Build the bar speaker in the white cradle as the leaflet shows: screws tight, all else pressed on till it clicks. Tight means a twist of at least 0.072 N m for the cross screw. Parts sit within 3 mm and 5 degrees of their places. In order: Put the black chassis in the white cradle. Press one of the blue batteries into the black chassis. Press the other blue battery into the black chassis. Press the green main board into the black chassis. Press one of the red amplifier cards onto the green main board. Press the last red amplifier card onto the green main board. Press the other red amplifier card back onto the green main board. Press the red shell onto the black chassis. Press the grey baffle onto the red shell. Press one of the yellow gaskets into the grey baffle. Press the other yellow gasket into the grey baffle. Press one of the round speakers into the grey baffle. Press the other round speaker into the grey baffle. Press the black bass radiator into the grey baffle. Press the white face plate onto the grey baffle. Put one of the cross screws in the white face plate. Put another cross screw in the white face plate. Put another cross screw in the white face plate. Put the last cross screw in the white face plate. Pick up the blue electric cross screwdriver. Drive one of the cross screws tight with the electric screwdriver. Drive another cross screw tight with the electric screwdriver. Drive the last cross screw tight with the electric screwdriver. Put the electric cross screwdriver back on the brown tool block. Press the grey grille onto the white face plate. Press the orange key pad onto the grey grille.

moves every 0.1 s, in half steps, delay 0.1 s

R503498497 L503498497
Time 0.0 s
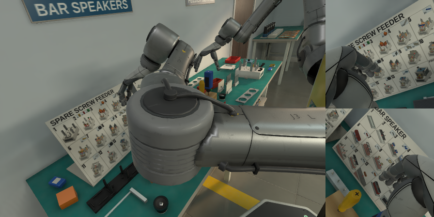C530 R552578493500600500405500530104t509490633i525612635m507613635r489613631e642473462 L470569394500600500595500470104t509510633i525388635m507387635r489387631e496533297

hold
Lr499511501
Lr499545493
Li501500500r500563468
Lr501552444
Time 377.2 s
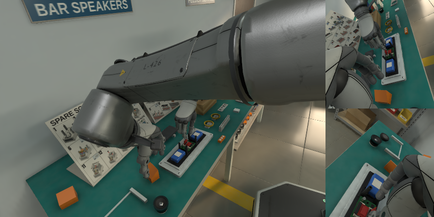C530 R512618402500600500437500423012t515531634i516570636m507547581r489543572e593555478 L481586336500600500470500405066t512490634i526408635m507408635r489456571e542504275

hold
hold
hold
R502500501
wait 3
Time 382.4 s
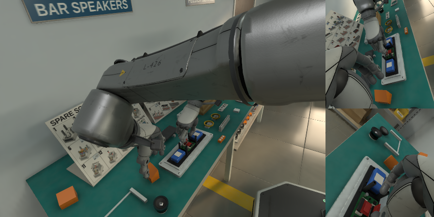C530 R511624401491599507434499425020t516526622i517576623m507547580r489543571e595562477 L481586336500600500470500405066t512490634i526408635m507408635r489456571e542504275

R503514500
R503514500
R503514500
R504512501
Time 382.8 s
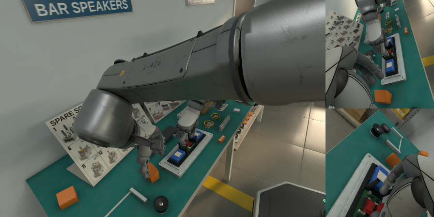C530 R511628401491599508433500425020t516526622i517576623m507547580r489543571e596564476 L481586336500600500470500405066t512490634i526408635m507408635r489456571e542504275

R504508501
R502506501
hold
hold
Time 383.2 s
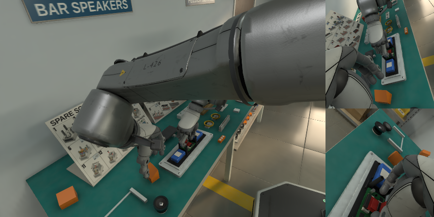C530 R511630401491599508434500425020t516526622i517576623m507547580r489543571e596565475 L481586336500600500470500405066t512490634i526408635m507408635r489456571e542504275

hold
R504500501
hold
R504502501500498500500
hold
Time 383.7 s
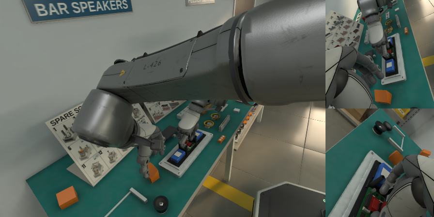C530 R511630401491599508434500425020t516526622i517576623m507547580r489543571e596565475 L481586336500600500470500405066t512490634i526408635m507408635r489456571e542504275

R502500501
R502500501
R504502501
R504502501499498502500
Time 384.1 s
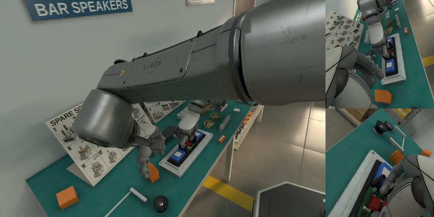C530 R511631401491599508434500425020t516526622i517576623m507547580r489543571e596565475 L481586336500600500470500405066t512490634i526408635m507408635r489456571e542504275

hold
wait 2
Rt500503500i500497500
Rt501505500i501495500
hold
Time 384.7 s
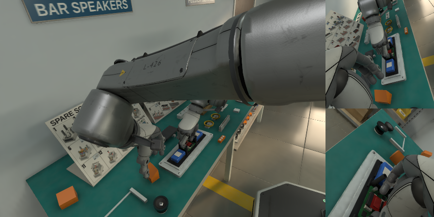C530 R511631401490599508435499424016t516528622i518573623m507547580r489543571e596566476 L481586335500600500470500405066t512490634i526408635m507408635r489456571e542504275

Rt501505500i501495500
Rt501504500i500495500
Rt501505500i500495500
Rt501504500i500495500
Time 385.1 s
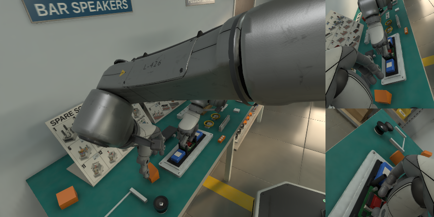C530 R511631401490599507435499424008t517533622i518568624m507547580r489543571e596566476 L481586336500600500470500405066t512490634i526408635m507408635r489456571e542504275

Rt500500501i500499500
Rt500503499i500497498m500500499r500500499
Rm500500497r500500497
Rt501504499i501496499m500500496
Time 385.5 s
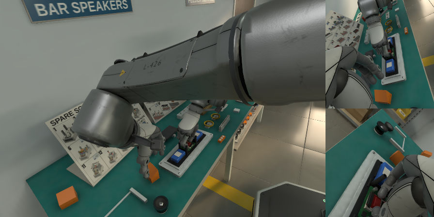C530 R511631401490599507435499424007t517534623i518567623m507547579r489543570e596566476 L481586336500600500470500405066t512490634i526408635m507408635r489456571e542504275

Rr500500497
Rm500500497r500501497
hold
hold
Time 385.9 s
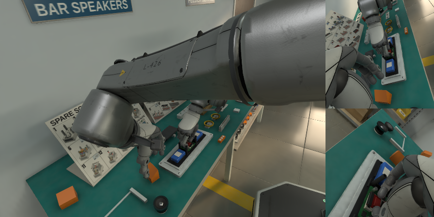C530 R511631401490599507435499424007t517534623i519567624m507547575r489544567e596566476 L481586336500600500470500405066t512490634i526408635m507408635r489456571e542504275

R503496500
hold
R504494501
R504492501
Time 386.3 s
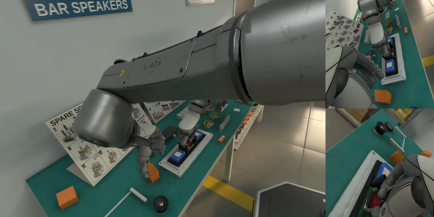C530 R511631401490599507435499424007t517534623i519567624m507547574r489544566e596565476 L481586336500600500470500405066t512490634i526408635m507408635r489456571e542504275

hold
R503494500
hold
hold
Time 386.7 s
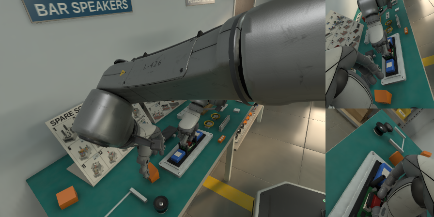C530 R511630401490599507435499424007t517534623i519567624m507547574r489544566e596565476 L481586336500600500470500405066t512490634i526408635m507408635r489456571e542504275

hold
R503494500
R503490500
R502484501
R502482501
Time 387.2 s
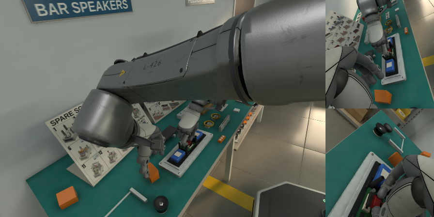C530 R511628401490599507435499424007t517534623i519567624m507547574r489544566e596564476 L481586336500600500470500405066t512490634i526408635m507408635r489456571e542504275

R503478500e490480502
R503474500t500503499i500497499m500500499r500500499e490478502
R498474506502502501500t500502499
R492476512t500502501i499499501m500500506r500499506
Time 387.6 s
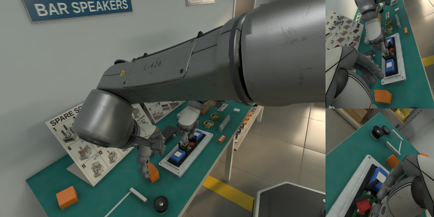C530 R511624401490599508435499424001t518538622i519563623m507547574r489544565e595560478 L481586335501600500470500405066t512490634i526408635m507408635r489456571e542504275

R485486517503502503500t500503501i500497501r500499506
R481494518502502504500t500503501i500496501
R479498518502504504500t501505500i501495500
R477498520502504504500t501505500i501495500
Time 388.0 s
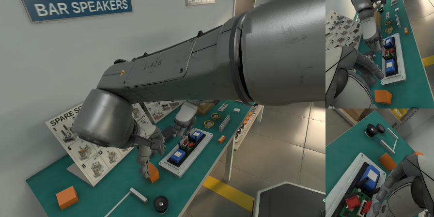C530 R507622405488599509433499426000t518541623i519560624m507547580r489543571e594559477 L481586336500600500470500405066t512490634i526408635m507408635r489456571e542504275

R480498520503502505500t500503499i500497499
R482498521503502505500t500504498i500496498m500500497r500500497
R480498520502504504500
R480500520502504504500m500500496r500500497
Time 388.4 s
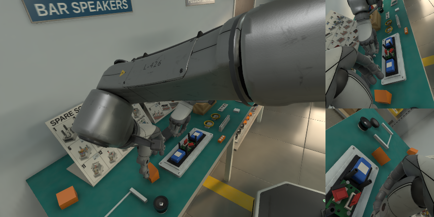C530 R502622409485598511432498427000t519544622i519557624m507547578r489543569e594559477 L481586336500600500470500405066t512490634i526408635m507408635r489456571e542504275

R485510514m500500497r500501497
R493520508m500500497
R500526503502502501500
R503528500
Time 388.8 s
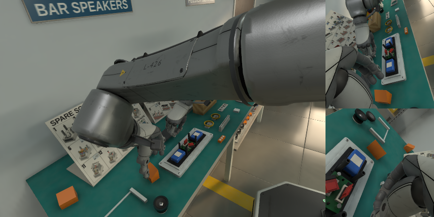C530 R498625412484598512431498428000t519544622i519557624m507547574r489544566e594561475 L481586336500600500470500405066t512490634i526408635m507408635r489456571e542504275

R503528500
R503524500
R506520500
R506518500
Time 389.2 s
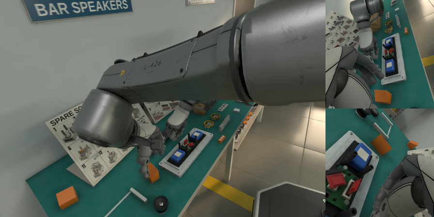C530 R498631412484598513430498428000t519544622i519557624m507547574r489544566e594564473 L481586336500600500470500405066t512490634i526408635m507408635r489456571e542504275

R504512498r500500499
R503506500
hold
hold
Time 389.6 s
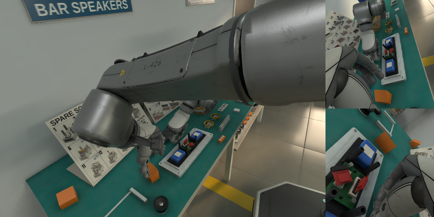C530 R499634411484598513430498428000t519544622i519557624m507547574r489544565e595566472 L481586335500600500470500405066t512490634i526408635m507408635r489456571e542504275

hold
R503492500t500506498i501494497
R503484500t501509497i502491496m500500498r500501498
R503474500t501509497m500500497r500501497
R503468500t501509497m500500497
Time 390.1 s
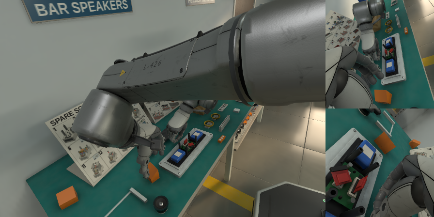C530 R499632411484598513430498428000t519545622i520556624m507547573r489545564e594564473 L481586336501600500470500405066t512490634i526408635m507408635r489456571e542504275

R504462498t501509496i501491495m500500497r500501498
R508458497500498500500t501509496m500501497r500501498e492472509
R511466494498492499500t501509496
R511478494497486497500t501509497
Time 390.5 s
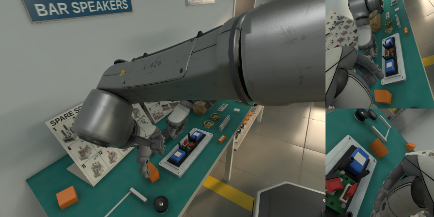C530 R499624411483598513431498427000t519546622i520556624m507548569r489546561e594559476 L481586336501600500470500405066t512490634i526408635m507408635r489456571e542504275

R512488492498484496500t501509497
R514490493498482496500t501509496
R515492492497482495500t501509496
R515492492497482495500t501509496
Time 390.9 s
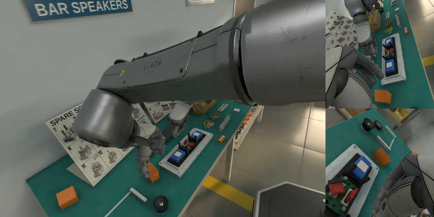C530 R502622409485598509441499419000t519546622i520556624m507548568r489546560e592555477 L481586335501600500470500405066t512490634i526408635m507408635r489456571e542504275

R515492492497482495500t501509496
R516492490497482495500t501509496
R516492490497482495500t501509496
R516494490497482495500t501509497
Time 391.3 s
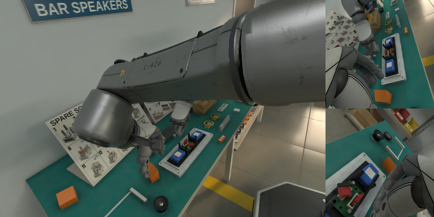C530 R504621406487599505452499412000t519546622i520556624m507548568r489546560e591552476 L481586336500600500470500405066t512490634i526408635m507408635r489456571e542504275

R515494489498482496500t501509497
R515492489498482496500t501509496
R516492490497484495500t501509496
R515494489497484495500t501509496
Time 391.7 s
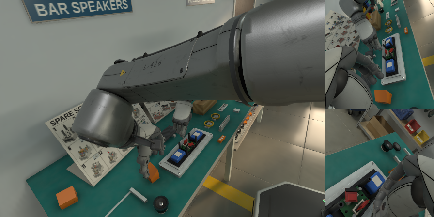C530 R507620404490599502465499406000t519546622i520556624m507548568r489546560e590552475 L481586335500600500470500405066t512490634i526408635m507408635r489456571e542504275

R515494489497482495500t501509496
R516494488500482494500t501509496
R516494490500482494500t501509496
R516494490497482495500t501509496
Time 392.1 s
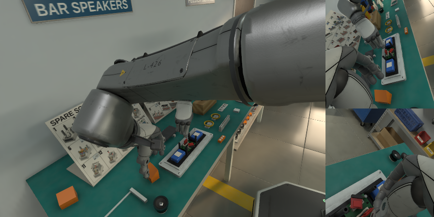C530 R511619401494600500479498402000t519546622i520556624m507548568r489546560e589552472 L481586335500600500470500405066t512490634i526408635m507408635r489456571e542504275

R515494489497482495500t501509497
R514494491498484496500t501509497
R512492492498486496500t501509496
R512494492498488496500t501509496
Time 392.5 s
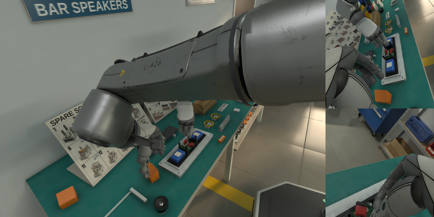C530 R513619399497600497490497401000t519545622i520556624m507548568r489546560e588553469 L481586336500600500470500405066t512490634i526408635m507408635r489456571e542504275

R510496495498492499500t501509496
R507496498498494499500t501509496
Rt501509496
Rt501509496
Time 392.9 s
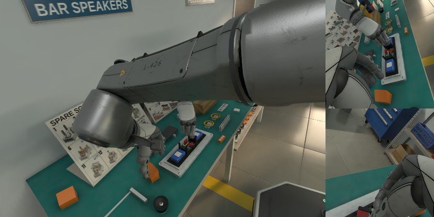C530 R514618398499600496496496400000t519546622i520556624m507548568r489546560e587553468 L481586336500600500470500405066t512490634i526408635m507408635r489456571e542504275

Rt501509496
Rt501509497
Rt501509497
Rt500505500i500498502
Rt496487510i497518511m500500502r500500501
Rt493465513i496537512m499499507r500498505
Rt491452509i496543507m499499510r500497507
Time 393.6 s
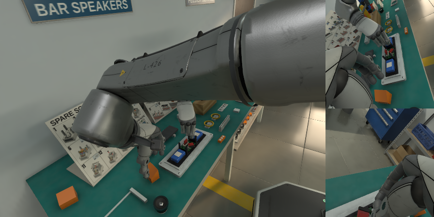C530 R514618398500600496496496400002t517539629i517567632m507548569r489546561e587553468 L481586336500600500470500405066t512490634i526408635m507408635r489456571e542504275

Rt493461501i500533500m500499508r500498508
Rt496477497m500500505r500499506
Rt498489497i501510498
hold
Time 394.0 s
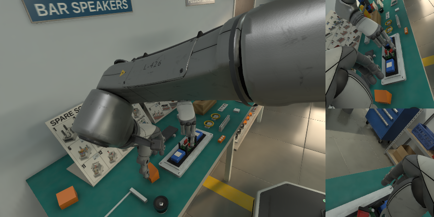C530 R514618398500600496496496400069t509493634i516608635m507547579r489543570e587553468 L481586336500600500470500405066t512490634i526408635m507408635r489456571e542504275

hold
Rt501504501i500494501
Rt501508501i500491501
hold
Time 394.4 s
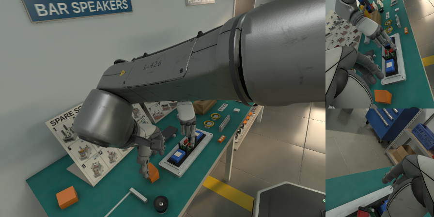C530 R514618398500600496496496400066t509494634i516606635m507547580r489543571e587553468 L481586336500600500470500405066t512490634i526408635m507408635r489456571e542504275

Rt501504500i500495500
Rt501504500i500495500
Rt501504500i500495500
Rt501504500i500495500
Rt501504500i500495500
Rt501504500i500495500
Rt501504500i500495500
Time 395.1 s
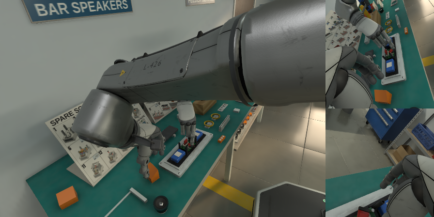C530 R514618398500600496496496400051t511504634i516595635m507547580r489543571e587553468 L481586336500600500470500405066t512490634i526408635m507408635r489456571e542504275

Rt501504500i500495500
Rt501504500i500495500
Rt501504500i500495500
Rt501504500i500495500
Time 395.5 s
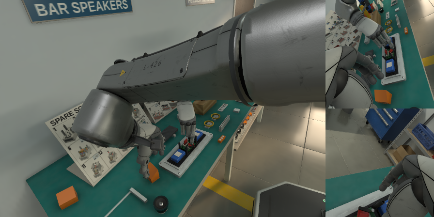C530 R514618398500600496496496400043t512509634i516588635m507547580r489543571e587553468 L481586336500600500470500405066t512490634i526408635m507408635r489456571e542504275

Rt501504500i500495500
Ri500495500
Rt500503500i500495500
Rt500503500i500495500
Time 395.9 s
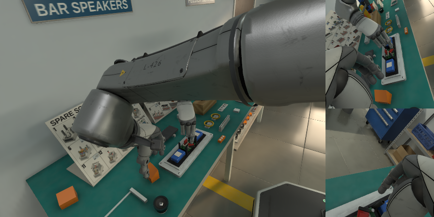C530 R514618398500600496496496400036t512513634i516582635m507547580r489543571e587553468 L481586336500600500470500405066t512490634i526408635m507408635r489456571e542504275

Ri500495500
Rt501503500i500495500
Rt501504500i500495500
Rt501504500i500495500
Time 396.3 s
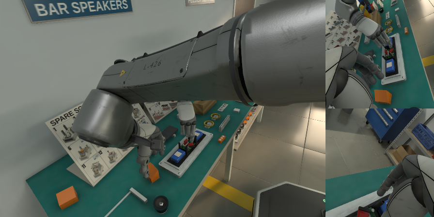C530 R514618398500600496496496400029t513516634i517576635m507547580r489543571e587553468 L481586336500600500470500405066t512490634i526408635m507408635r489456571e542504275

Rt501504500i500495500
Rt501504500i500495500
Rt501504500i500495500
Rt501504500i500495500
